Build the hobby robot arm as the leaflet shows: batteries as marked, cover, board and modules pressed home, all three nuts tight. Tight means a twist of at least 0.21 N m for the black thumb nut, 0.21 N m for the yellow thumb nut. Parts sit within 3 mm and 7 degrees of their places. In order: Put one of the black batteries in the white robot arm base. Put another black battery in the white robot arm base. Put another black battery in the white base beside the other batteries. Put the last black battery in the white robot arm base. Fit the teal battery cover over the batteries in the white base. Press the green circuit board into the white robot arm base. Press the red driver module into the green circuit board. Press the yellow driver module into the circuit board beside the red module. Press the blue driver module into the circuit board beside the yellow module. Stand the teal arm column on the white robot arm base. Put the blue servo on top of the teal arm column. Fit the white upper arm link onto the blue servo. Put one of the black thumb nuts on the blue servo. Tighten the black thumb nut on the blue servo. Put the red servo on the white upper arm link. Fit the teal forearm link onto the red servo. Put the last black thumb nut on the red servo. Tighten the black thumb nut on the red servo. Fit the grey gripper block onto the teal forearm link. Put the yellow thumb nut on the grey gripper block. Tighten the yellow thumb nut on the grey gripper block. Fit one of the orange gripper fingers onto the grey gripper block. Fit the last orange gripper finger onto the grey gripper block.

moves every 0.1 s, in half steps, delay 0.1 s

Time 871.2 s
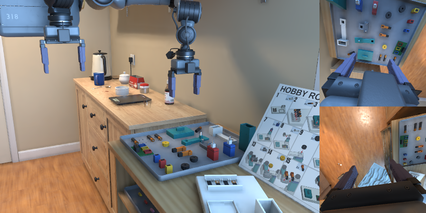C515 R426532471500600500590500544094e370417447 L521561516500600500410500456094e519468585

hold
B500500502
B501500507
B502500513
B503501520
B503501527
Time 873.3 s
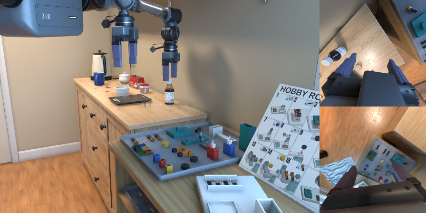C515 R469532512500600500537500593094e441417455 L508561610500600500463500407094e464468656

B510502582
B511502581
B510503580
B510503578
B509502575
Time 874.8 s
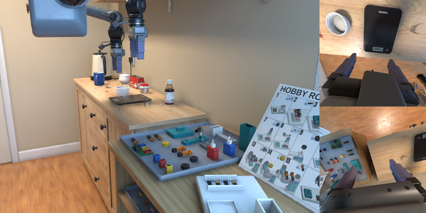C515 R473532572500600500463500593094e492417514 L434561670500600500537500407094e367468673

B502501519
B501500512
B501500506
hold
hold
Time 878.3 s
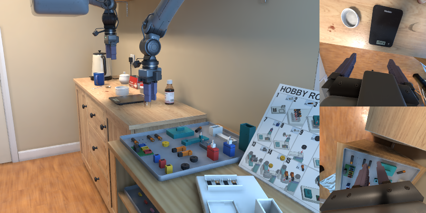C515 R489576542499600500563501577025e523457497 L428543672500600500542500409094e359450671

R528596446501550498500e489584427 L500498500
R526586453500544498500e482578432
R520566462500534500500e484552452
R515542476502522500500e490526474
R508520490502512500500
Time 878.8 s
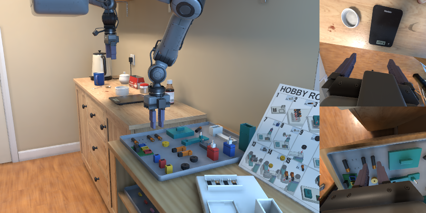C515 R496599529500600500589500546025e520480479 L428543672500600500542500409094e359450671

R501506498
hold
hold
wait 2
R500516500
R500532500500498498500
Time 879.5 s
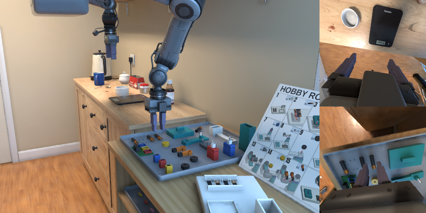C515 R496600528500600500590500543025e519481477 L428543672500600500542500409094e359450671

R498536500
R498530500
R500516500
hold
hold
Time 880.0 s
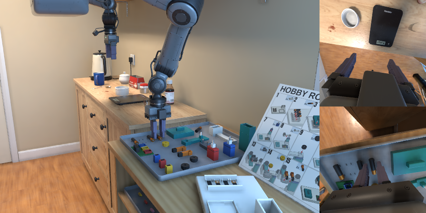C515 R496608528501600500590500544025e517486479 L428543672500600500542500409094e359450671

R500500500500500500475
hold
hold
hold
hold
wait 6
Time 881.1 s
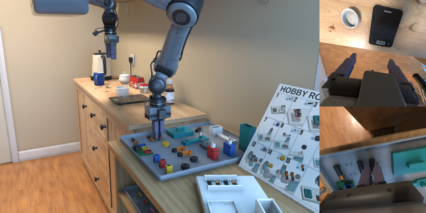C515 R496608528501600500590499544012e517486479 L428543672500600500542500409094e359450671

hold
R502478500
R504458493
R513458468500504500500
R522468439498508500500
R532480412498512500500e494480397
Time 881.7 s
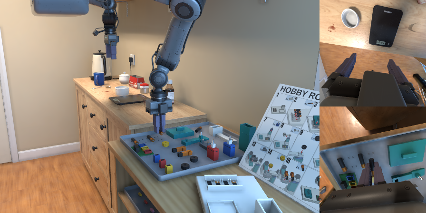C515 R498600524501600500591499542012e519481474 L428543672500600500542500409094e359450671

R541490396500514500500
R540496385500514500500
R543494389500514500500e465476387
R543494389500514500500e456480393
R542496385500514500500e458472409
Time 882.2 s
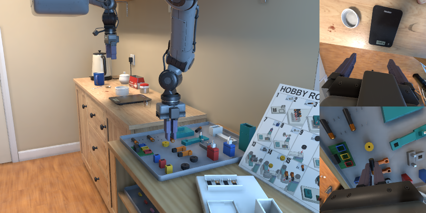C515 R509598494500600499595500530012e514475445 L428543672500600500542500409094e359449671

R543496387500514500500
R543494387500514500500
R541494387500514500500
R543496389500514500500
R543496389500514500500
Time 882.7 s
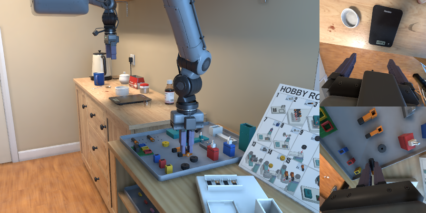C515 R520596463500600500599500517012e502467424 L428543672500600500542500409094e359450671

R541496389498514500500
R538498394498514499500
R537500405500514498500
R528502427500510500500
R519502452500506500500
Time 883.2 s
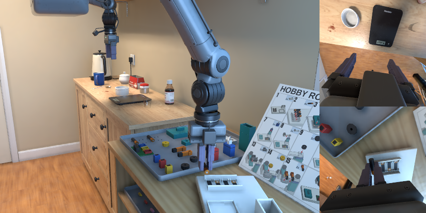C515 R531596434500600499600500504012e494463416 L428543672500600500542500409094e359450671

R509500477
hold
hold
hold
R500504500
R500508500
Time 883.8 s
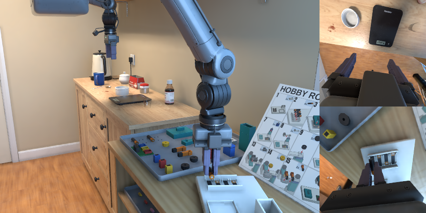C515 R532596430500600499600500502012e493463415 L428543672500600500542500409094e359450671

R500510498
R501510498
R502512500
R500512500
R498510500
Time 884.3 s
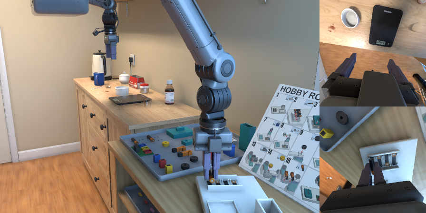C515 R533598429500600499600500502012e495465416 L428543672500600500542500409094e359450671

R500510500
R500512500e511504510
R500512500
R502510500
R500508500
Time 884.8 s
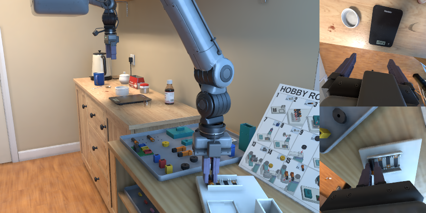C515 R532602429500600499600500502012e496467418 L428543672500600500542500409094e359450671

hold
hold
R500500500500500502510
R500500500500500502504
hold
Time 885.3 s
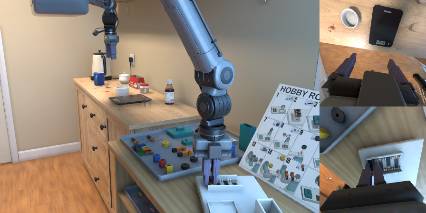C515 R532603429499600499600501502012e497467419 L428543672500600500542500409094e359450671

hold
hold
hold
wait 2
R498478500
R495458505
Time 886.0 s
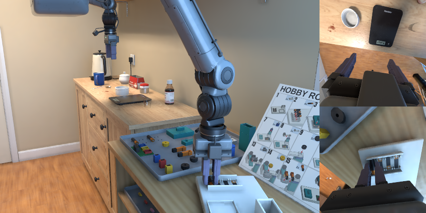C515 R532602430499600499600501502016e497467419 L428543672500600500542500409094e359450671

R482460527500496500500
R464474554500492500511
R447490579500488500500
R438502593500486500500
R431508599500486500500
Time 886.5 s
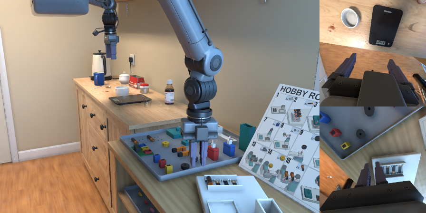C515 R523595443500600499600500509025e493462415 L428543672500600500542500409094e359450671

R432508601502486500500
R432508601502486501500
R432508601500486502500
R430508601500486500500
R429506599500486500500
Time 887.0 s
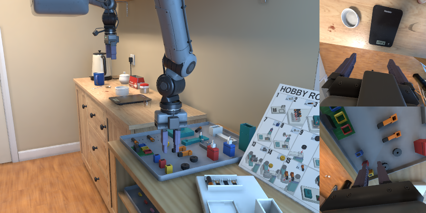C515 R505597471500600500597500522027e499468421 L428543672500600500542500409094e359450671

R431506599500486500500
R434508600500486500500
R432508601500486500500
R431506599500486500500
R434506594500486502500e521550598
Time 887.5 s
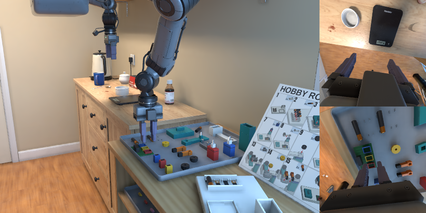C515 R486599499500600500593500536027e509481440 L428543672500600500542500409094e359450671

R441508586500488502500e515544597
R456506566500490500500
R469504542500494500500
R486502520
R498502507500498500500
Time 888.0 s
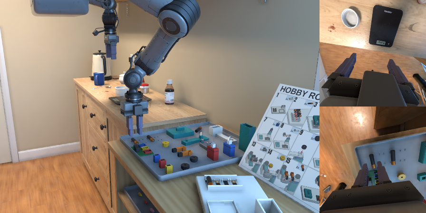C515 R473600517500600500590500544027e512492463 L428543672500600500542500409094e359450671

hold
R500500498
hold
hold
R500516500
R500532500
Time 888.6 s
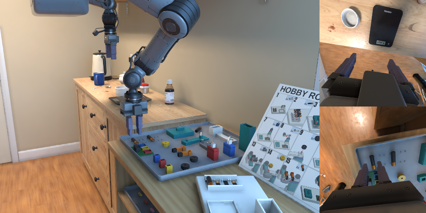C515 R473601517500600500590500544027e512493464 L428543672500600500542500409094e359450671

R500534498
R500528498502502500500
R500518500
R500506500
hold
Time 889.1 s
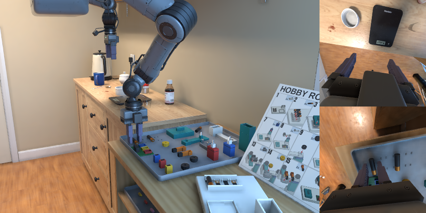C515 R473608517500600500590500544027e510496464 L428543672500600500542500409094e359450671

R500500500500500500473
R500500500
hold
hold
hold
hold
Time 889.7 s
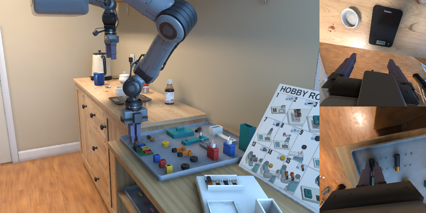C515 R473608517500600500590500544012e510496464 L428543672500600500542500409094e359450671

hold
hold
R500480498
R503460495500502500500
R513458485500516500500
R522466472500534500500
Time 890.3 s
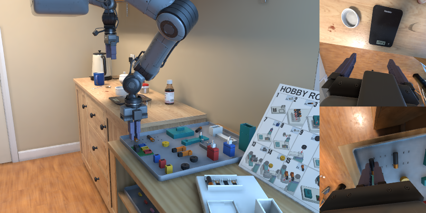C515 R473604517500600501590500543012e511494463 L428543672500600500542500409094e359450671

R532478455500552500500
R542490445498564500500
R545496440500570500500
R547498439500572500500
R547498437500574500500
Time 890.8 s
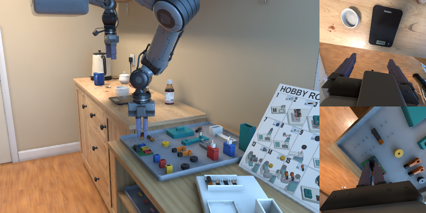C515 R483598504500600500600500494012e508487445 L428543672500600500542500409094e359450671

R547498439500574500500
R547498439500572500500
R547496439500572500500e481468453
R547496437500572500500
R547496437500572498500
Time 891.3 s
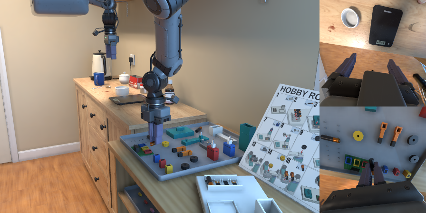C515 R496598487500600500571500430012e502479429 L428543672500600500542500409094e359450671

R545498438500572500500
R547498439500572500500
R547496439500572500500
R547496437500572500500
R547498437500572500500
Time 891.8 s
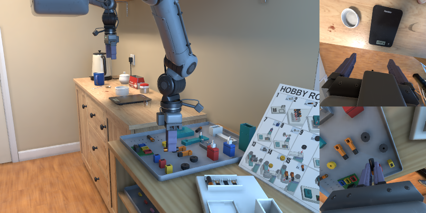C515 R508597470500600500509500400012e495473419 L428543672500600500542500409094e359450671

R547498439500572498500
R547496439500572498500
R547496437500572500500
R547496437500574500500
R547498439500574500500
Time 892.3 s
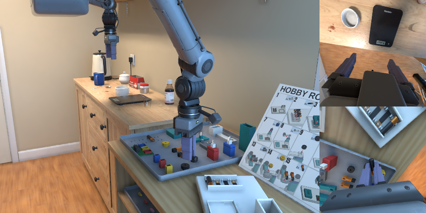C515 R521596452500600500443500418012e491469415 L428543672500600500542500409094e359450671

R545500440500572500500
R545500440500570500500
R544500442500568500500e508500506
R537502450498560500500
R530502464500546498500
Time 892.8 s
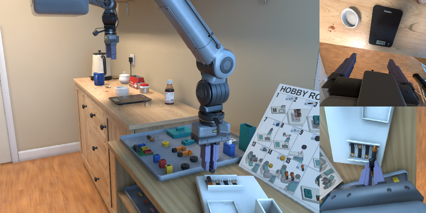C515 R534596435500600500404500473012e491468414 L428543672500600500542500409094e359450671

R518502473500530500500
R509500486500514500500
hold
hold
R500500500500500500500
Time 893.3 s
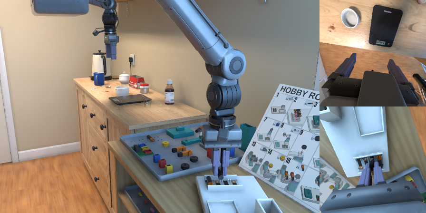C515 R538596429500600500400500498012e492469415 L428543672500600500542500409094e359450671

hold
R500504500
R498510500
R498512500
R500510500
R500510502
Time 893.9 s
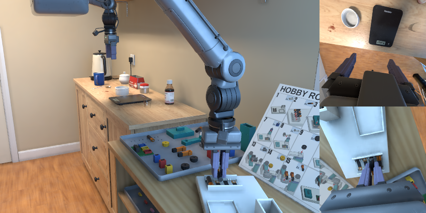C515 R538598429500600500400500498012e492471416 L428543672500600500542500409094e359450671

R500512500
R500512500
R500510500
R500510500
R500512500
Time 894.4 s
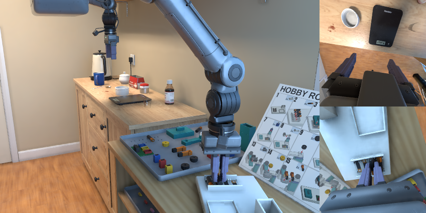C515 R538601429500600500400500498012e493473417 L428543672500600500542500409094e359450671

R500510500
hold
R498502500
hold
hold
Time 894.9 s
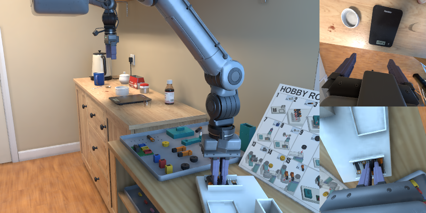C515 R538603429500600500400500498012e493474418 L428543672500600500542500409094e359450671

hold
R500500500500500500510
R502500501500500500504
hold
hold
hold
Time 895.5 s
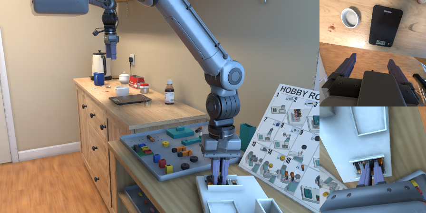C515 R538603429500600500400500498015e493474418 L428543672500600500542500409094e359450672

hold
R498502500
hold
hold
hold
